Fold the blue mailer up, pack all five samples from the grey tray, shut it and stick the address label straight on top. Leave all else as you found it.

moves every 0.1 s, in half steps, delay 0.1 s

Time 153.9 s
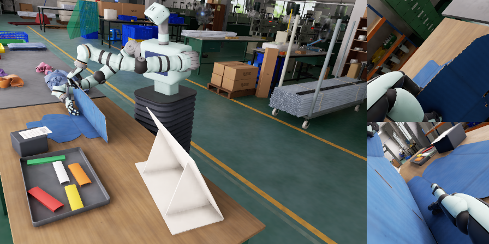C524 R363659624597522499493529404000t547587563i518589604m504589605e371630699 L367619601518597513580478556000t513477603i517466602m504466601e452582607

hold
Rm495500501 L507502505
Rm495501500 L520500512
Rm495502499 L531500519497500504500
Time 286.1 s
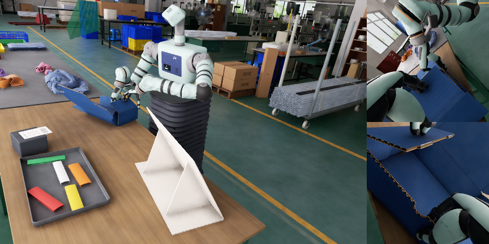C524 R414656641513597519449523417000t513532604i518541605m502542603e422647714 L442639609486598510583517448081t512511603i518413605m503410605e535599571

hold
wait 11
Lm500499499
hold
hold
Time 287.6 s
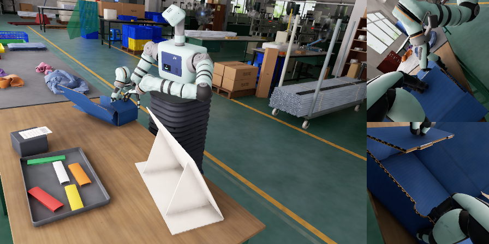C524 R414656641513597519449523417000t513532604i518541605m502542603e422647714 L442639609485598510583517448081t512511603i518413605m503410605e535599571

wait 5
Lm501499500
Lm501499501
hold
Lm500499501
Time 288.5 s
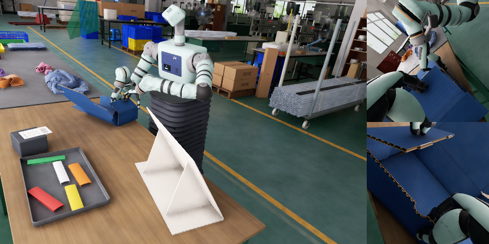C524 R414656641513597519449523417000t513532604i518541605m502542603e422647714 L442639609486598510583517448081t512511603i518413605m504410605e535599571

Rt504528485i498481489m502494496
R500508504t501511496i499493497m501498499
R500504504t500499500i500501500m500501500
Rt500499500i500501500m499502500
Rt500499500i500502500m499503500
